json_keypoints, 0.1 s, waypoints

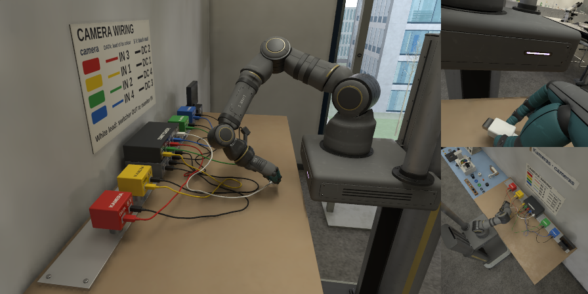R 267 56 36, -31 -47 -82, -83 55 0, 8, tips 14 25 104, 13 53 105, 5 38 53. Base. Camera 313 860 495, 13 -90 -41, -99 -14 1
{"arm": {"points": [304.6, 113.1, 134.5, 278.4, 48.7, 35.8, 255.2, 63.9, 35.9], "thumb": [14.5, 24.8, 104.3], "index": [12.8, 52.7, 105.3], "middle": [5.4, 37.5, 53.2]}, "base": [0.0, 0.0, 0.000]}

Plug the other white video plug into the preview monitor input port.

{"arm": {"points": [311.2, 84.2, 151.5, 293.8, 16.6, 53.3, 275.4, 24.4, 53.2], "thumb": [14.5, 36.8, 100.3], "index": [14.8, 39.7, 100.3], "middle": [5.4, 37.6, 53.1]}, "base": [-0.2, 0.9, 0.000]}
